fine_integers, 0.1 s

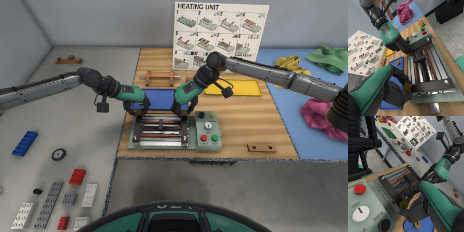R 459 -42 865, 0 1 -100, -34 94 0, 17, tips 16 31 124, 24 64 125, 6 63 124, -10 43 56, -22 41 51. L 460 135 865, -1 1 -100, -34 94 1, 17, tips 16 -30 124, 23 -61 125, 7 -63 125, -10 -42 56, -22 -42 51. Base. Head 0 52. Camera 98 -1 1363, 57 0 -82, 0 -100 0
45873,-4182,86498,-5353,30924,75,1715,1558,3116,12352,2383,6377,12498,602,6285,12385,-1012,4300,5580,-2166,4128,5082,45991,13493,86545,5450,-30902,-135,1729,1569,-3007,12386,2347,-6144,12483,662,-6327,12518,-1013,-4234,5601,-2185,-4207,5095,0,0,0,-14,9086

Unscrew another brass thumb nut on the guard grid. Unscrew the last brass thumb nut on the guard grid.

45891,-4094,86463,-10651,29549,-51,254,1760,5714,11263,2129,4964,11970,532,5313,11950,-1021,4362,5554,-2121,4126,5076,46011,13593,86403,10599,-29518,-125,229,1669,-5307,11586,2219,-5043,12074,553,-5012,11979,-1031,-4354,5560,-2138,-4183,5132,0,6,2,-14,9081
